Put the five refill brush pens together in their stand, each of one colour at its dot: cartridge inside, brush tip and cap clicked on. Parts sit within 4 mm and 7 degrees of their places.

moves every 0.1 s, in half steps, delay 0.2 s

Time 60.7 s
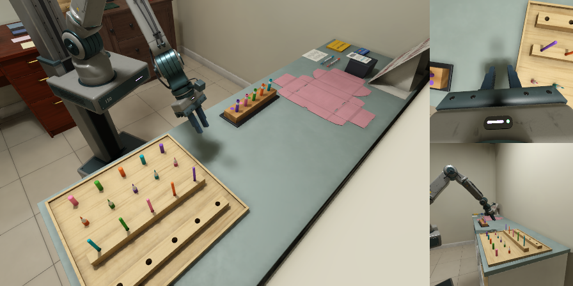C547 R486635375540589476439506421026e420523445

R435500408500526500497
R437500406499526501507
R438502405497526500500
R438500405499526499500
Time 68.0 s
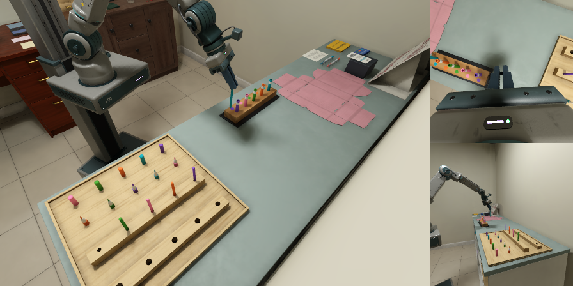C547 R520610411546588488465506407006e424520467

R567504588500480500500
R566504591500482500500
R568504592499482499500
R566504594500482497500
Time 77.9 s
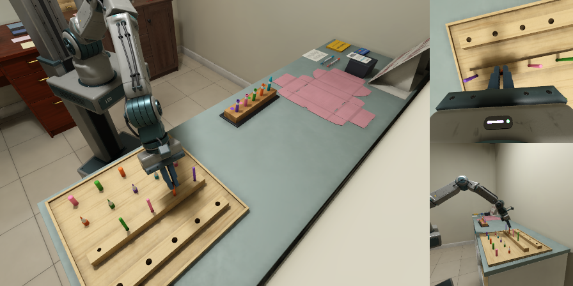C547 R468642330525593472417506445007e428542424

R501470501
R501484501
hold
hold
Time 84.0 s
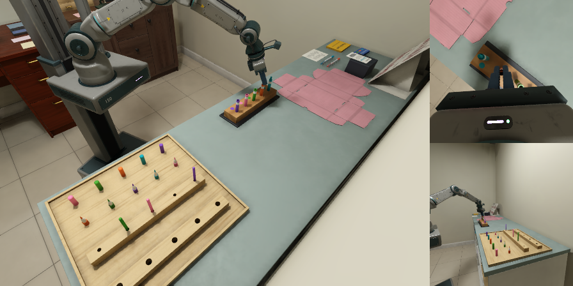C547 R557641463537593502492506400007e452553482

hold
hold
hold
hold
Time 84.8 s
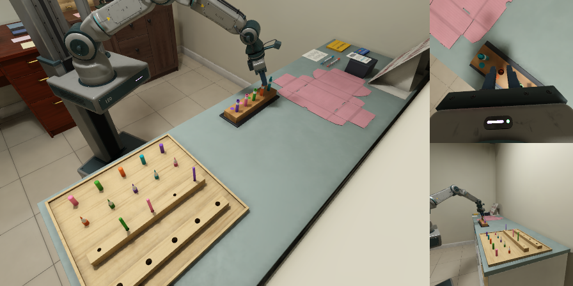C547 R557638463537593502492505400023e451552482

R454488434500506500500
R440498422500510500500
R432504413500514500500e471456475
R431504409499516501500
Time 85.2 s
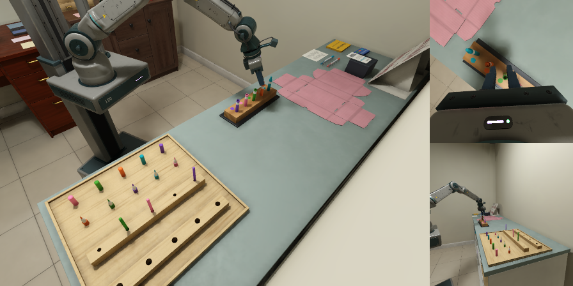C547 R548635450537593500488505401023e446543477

R434500406500518503500
R434496403501518501500
R437498401500520500500
R438498402499520501500
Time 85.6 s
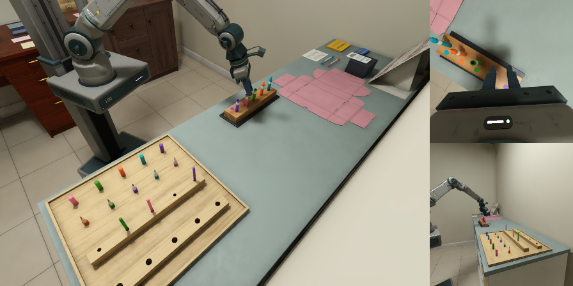C547 R533635430537593496476505403023e440535470

R438500405500522503500
R434500406501522501500
R431498406500524500500
R431500406500524500500e483488472
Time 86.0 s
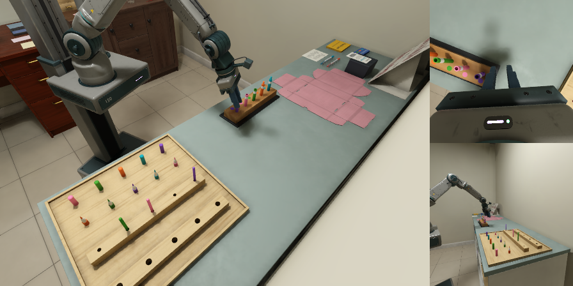C547 R517635408535593490459505409023e435531462

R432500405501524501500
R432498402500524503500
R434498403499524501500
R436500409500524500500
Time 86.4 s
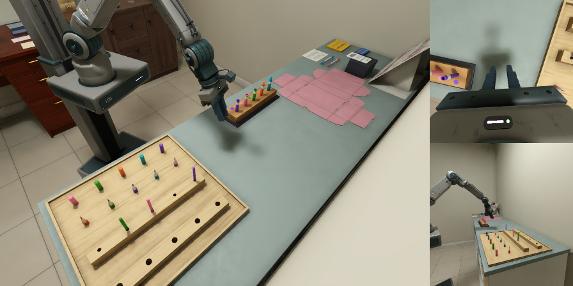C547 R503635390532593485445505417023e432529456

R438500408501526501500
R438498402501526501500
R437498401500524500500
R435500402500524500500
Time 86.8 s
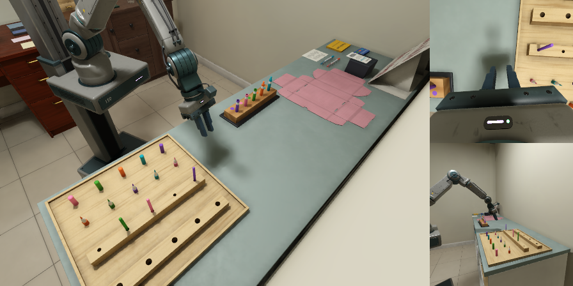C547 R489635371528594480431505428023e429529448

R432500405500524500500e498516462
R432502408500522503500
R434502409499520501500
R435504408500520500500
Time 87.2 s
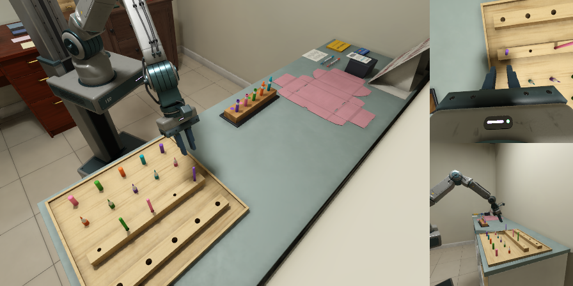C547 R474635351524594475419505441023e428532439

R434504409500520500500
R432502410500520500500
R428500409500518500500
R428498406500516500500
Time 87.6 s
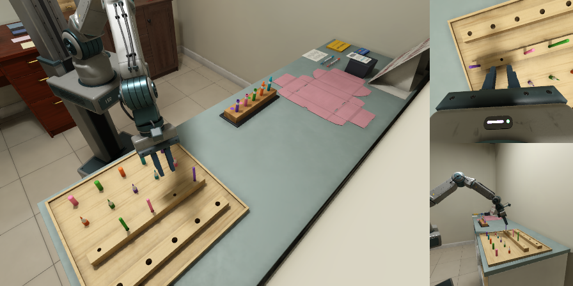C547 R460636333520594472412505453023e426537428

R434500403500514500500
R442502407500510500500
R451504420500506500500e483544445
R459508440
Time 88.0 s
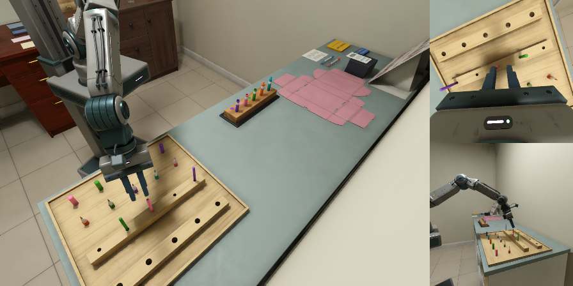C547 R445636313517594471407505463023e421545414

R472510463
R481510479
R492508491
hold
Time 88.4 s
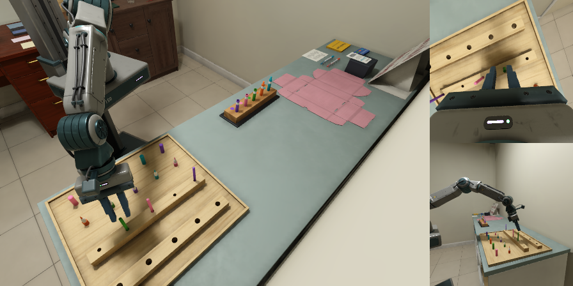C547 R438638304517594471407505464023e418550407

hold
hold
R497512500
R497524500
R497526500
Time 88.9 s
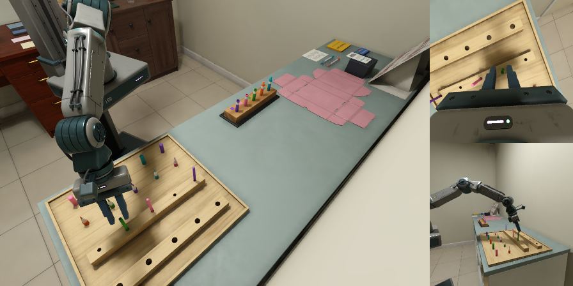C547 R438639303517594470407505463023e418551407

R500520500
R500512500
hold
R500500500
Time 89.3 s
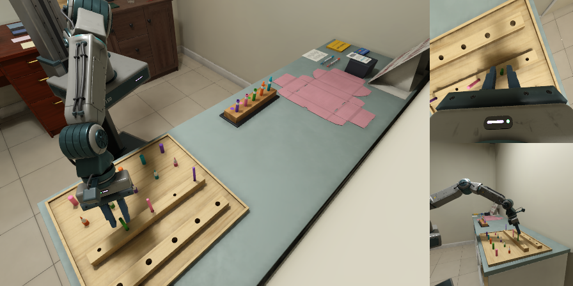C547 R438644303517594470407505464023e418553406

R500498500500500500478
hold
R500500500
hold
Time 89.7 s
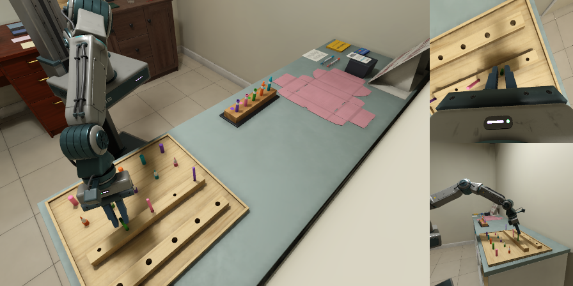C547 R438643303517594471407505464007e418553406

R500498500
R500484500
R500468497
R501458499
R501460501
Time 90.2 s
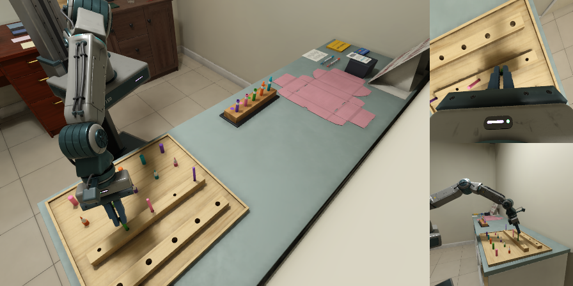C547 R438640303517594470407505464007e418551406

R501474501
hold
hold
hold
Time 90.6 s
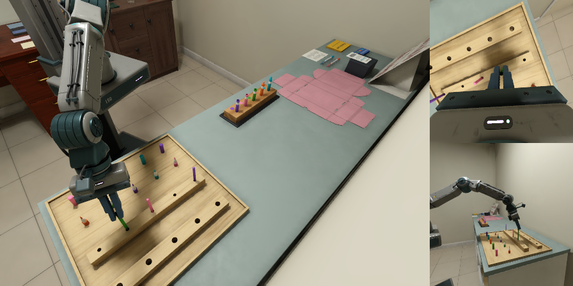C547 R438635303517594470407505464007e417549408

hold
R500476503
R502450509
R514428525
R530422545500498500500
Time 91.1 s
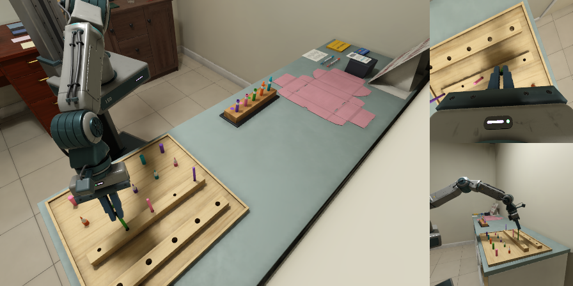C547 R438632303517594470407505464007e417547409

R545428564500492500500
R553440576500490500500e515450564
R558456582501486501500e517456566
R564466585501484501500e512460564
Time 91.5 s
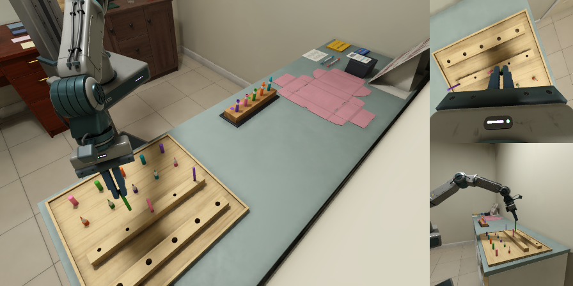C547 R447615316518594471409505460007e419536421

R565474589500484500500e507464564
R565480595500482500500e504466564
R567486598501480501500
R568488595500478500500
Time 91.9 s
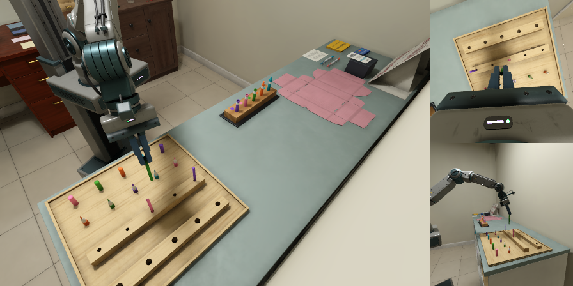C547 R459610332521594473413505450007e421528435

R568490592500478500500
R565490592501476499500
R563496594501476501500
R559502592500476500500
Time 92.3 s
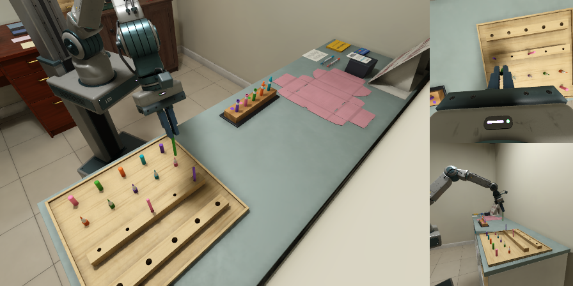C547 R474607351525594476422505437007e420523445

R561508594500474500500
R562508592501474499500
R563508596503474500500e511496536
R563506599500476500500e511498539
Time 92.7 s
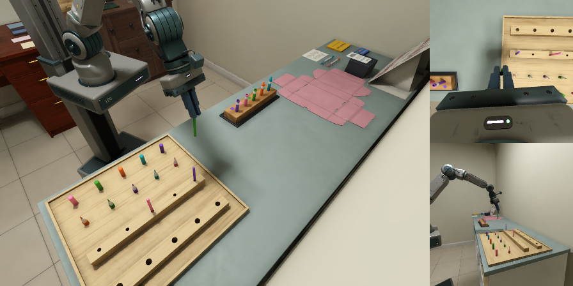C547 R488608370529594481435505424007e420520453

R562510603500476500500e508500536
R559512601500476500500e508502530
R559512598500476500500e513504529
R562510598500476500500e517508528
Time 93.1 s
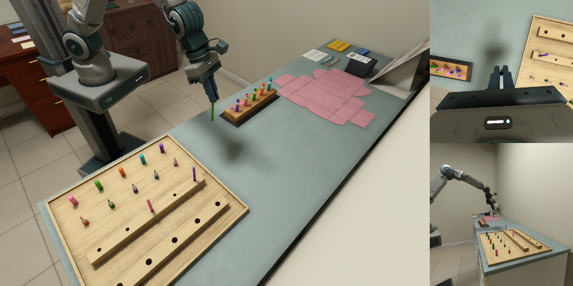C547 R502610391531594487450505413007e422520460

R563508594500476500500e520512525
R564506591501478499500e523514522
R564506591501480499500
R565506592500480500500
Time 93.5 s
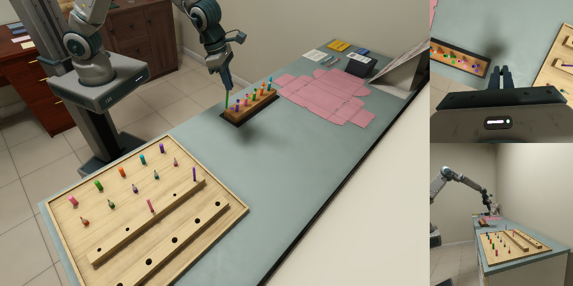C547 R518612413533594493467505406007e427523466

R565508595500482500500
R563510596500484500500
R562510595501486499500
R561512591501488499500
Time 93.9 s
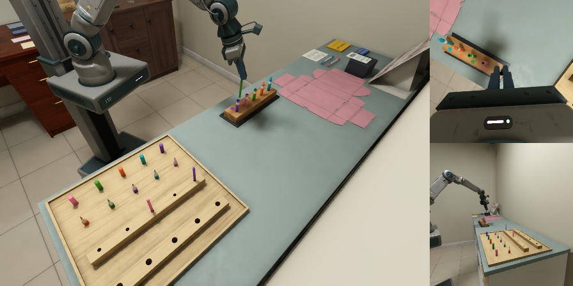C547 R530613431534594497479505402007e433528472

R553512576500492500500
R544510560
R529512538
R517514522
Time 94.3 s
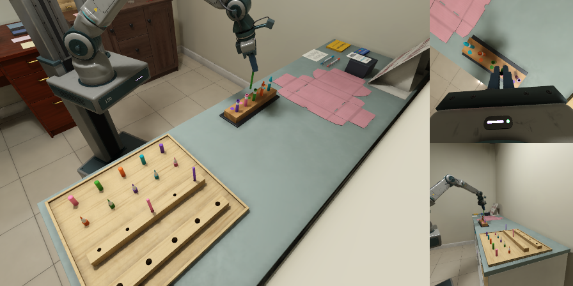C547 R544616450533594500486505401007e440535477

R508510509
R503502503
hold
hold
